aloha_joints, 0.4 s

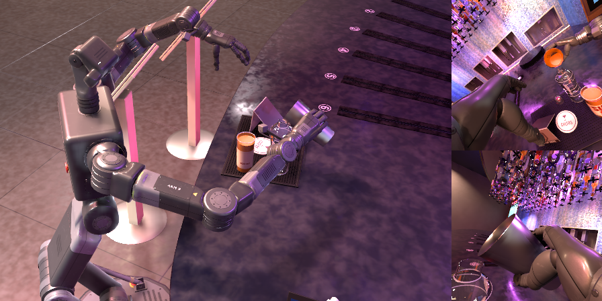R joints 79 37 -76 75 -140 3 -120, 704 -101 1229, 56 63 -53, 63 8 77, 66, tips 15 7 124, 21 88 125, 4 87 125, -13 87 121, -28 86 108. L joints 100 55 -65 102 87 -65 16, 517 189 1331, 30 -20 -93, -77 52 -36, 96, tips 15 12 123, 21 -106 124, 4 -106 125, -13 -107 122, -28 -104 102. Torso joints 393. Camera -56 -1394 2239, 27 75 -61, 95 -31 3
[1.739, 0.968, -1.128, 1.773, 1.525, -1.133, 0.286, 1.00, 0.015, 0.012, 0.123, 0.021, -0.106, 0.124, 0.004, -0.106, 0.125, -0.013, -0.107, 0.122, -0.028, -0.104, 0.102, 1.375, 0.654, -1.319, 1.309, -2.436, 0.056, -2.102, 0.68, 0.015, 0.007, 0.124, 0.021, 0.088, 0.125, 0.004, 0.087, 0.125, -0.013, 0.087, 0.121, -0.028, 0.086, 0.108, 0.393]

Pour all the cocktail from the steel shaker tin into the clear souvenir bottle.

[1.739, 0.968, -1.128, 1.776, 1.524, -1.133, 0.289, 1.00, 0.015, 0.012, 0.123, 0.021, -0.106, 0.124, 0.004, -0.106, 0.125, -0.013, -0.107, 0.122, -0.028, -0.104, 0.102, 1.372, 0.654, -1.312, 1.313, -2.443, 0.059, -2.107, 0.53, 0.015, 0.050, 0.115, 0.020, 0.063, 0.122, 0.004, 0.075, 0.123, -0.012, 0.081, 0.121, -0.028, 0.084, 0.109, 0.393]
